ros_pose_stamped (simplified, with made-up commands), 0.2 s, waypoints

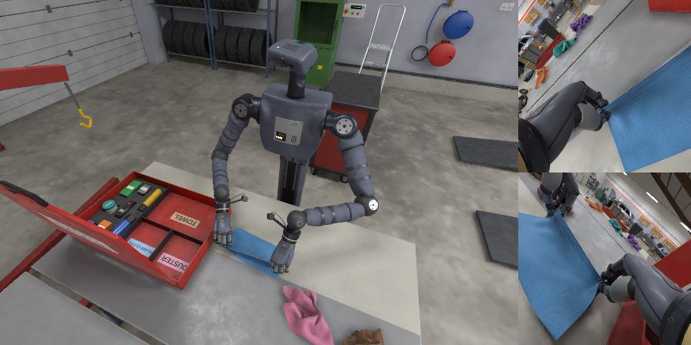R 524 -114 35, 27 15 -95, 84 45 31, 0, tips 14 45 122, 21 57 125, 4 54 124, -13 50 122, -28 53 109. L 539 119 40, 0 -1 -100, -99 15 0, 0, tips 15 -45 122, 21 -56 125, 4 -55 124, -13 -51 122, -28 -53 109. Base. Camera 1011 229 982, -69 -28 -67, -38 92 1
right_pose: {position: {x: 0.5239, y: -0.1139, z: 0.0346}, orientation: {x: 0.506, y: 0.848, z: 0.136, w: 0.080}}
right_gripper: {position: 0.0000}
right_thumb: {thumb_x: 0.0143, thumb_y: 0.0454, thumb_z: 0.1223}
right_index: {index_x: 0.0214, index_y: 0.0569, index_z: 0.1255}
right_middle: {middle_x: 0.0037, middle_y: 0.0535, middle_z: 0.1242}
right_ring: {ring_x: -0.0126, ring_y: 0.0505, ring_z: 0.1216}
right_little: {little_x: -0.0276, little_y: 0.0526, little_z: 0.1094}
left_pose: {position: {x: 0.5395, y: 0.1195, z: 0.0396}, orientation: {x: 0.654, y: -0.757, z: 0.003, w: 0.001}}
left_gripper: {position: 0.0000}
left_thumb: {thumb_x: 0.0151, thumb_y: -0.0450, thumb_z: 0.1220}
left_index: {index_x: 0.0214, index_y: -0.0555, index_z: 0.1252}
left_middle: {middle_x: 0.0037, middle_y: -0.0555, middle_z: 0.1241}
left_ring: {ring_x: -0.0126, ring_y: -0.0509, ring_z: 0.1218}
left_little: {little_x: -0.0279, little_y: -0.0531, little_z: 0.1095}
base: {forward: 0.0000, left: 0.0000, turn_left: 0.000}

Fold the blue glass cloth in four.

right_pose: {position: {x: 0.5284, y: -0.1143, z: 0.0306}, orientation: {x: 0.500, y: 0.851, z: 0.138, w: 0.082}}
right_thumb: {thumb_x: 0.0174, thumb_y: 0.0574, thumb_z: 0.1175}
right_index: {index_x: 0.0204, index_y: 0.0464, index_z: 0.1215}
right_middle: {middle_x: 0.0040, middle_y: 0.0511, middle_z: 0.1236}
right_ring: {ring_x: -0.0126, ring_y: 0.0504, ring_z: 0.1216}
right_little: {little_x: -0.0275, little_y: 0.0535, little_z: 0.1094}
left_pose: {position: {x: 0.5439, y: 0.1192, z: 0.0336}, orientation: {x: 0.654, y: -0.757, z: 0.004, w: 0.001}}
left_thumb: {thumb_x: 0.0169, thumb_y: -0.0557, thumb_z: 0.1170}
left_index: {index_x: 0.0204, index_y: -0.0456, index_z: 0.1213}
left_middle: {middle_x: 0.0039, middle_y: -0.0526, middle_z: 0.1230}
left_ring: {ring_x: -0.0126, ring_y: -0.0506, ring_z: 0.1217}
left_little: {little_x: -0.0278, little_y: -0.0530, little_z: 0.1095}
